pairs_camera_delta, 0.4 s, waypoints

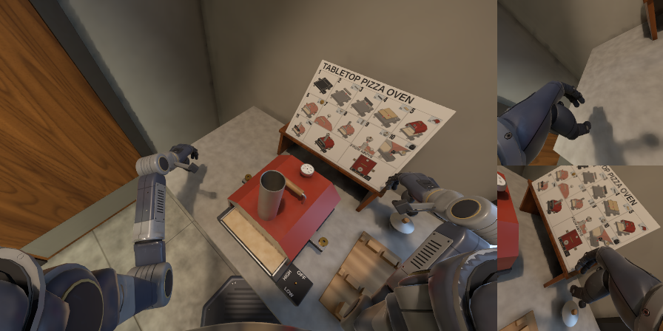R 445 89 581, 13 44 89, 9 -90 44, 32, tips 15 23 124, 24 70 125, 6 71 125, -10 40 66, -21 40 59. L -232 -11 778, 4 42 91, -17 90 -41, 39, tips 15 -20 124, 24 -74 125, 6 -74 125, -10 -41 66, -21 -39 59. Base. Head 0 53. Camera 762, 0 -59 -80

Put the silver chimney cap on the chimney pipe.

R: position x=+103 y=+52 z=+46 rotation rx=+1.7 ry=+11.8 rz=+22.1 grip=+1 thumb thumb_x=+0 thumb_y=+0 thumb_z=+0 index index_x=+0 index_y=+0 index_z=+0 middle middle_x=+0 middle_y=+0 middle_z=+0 ring ring_x=-1 ring_y=+0 ring_z=+0 little little_x=+0 little_y=+0 little_z=+0 | L: position x=+0 y=+0 z=+0 grip=-1 thumb thumb_x=+0 thumb_y=+0 thumb_z=+0 index index_x=+0 index_y=+0 index_z=+0 middle middle_x=+0 middle_y=+1 middle_z=+0 ring ring_x=+0 ring_y=+0 ring_z=-1 little little_x=+0 little_y=+0 little_z=+0 | base forward=+0 left=+0 turn_left=+0.0 | head pan=+0.1 tilt=+0.0
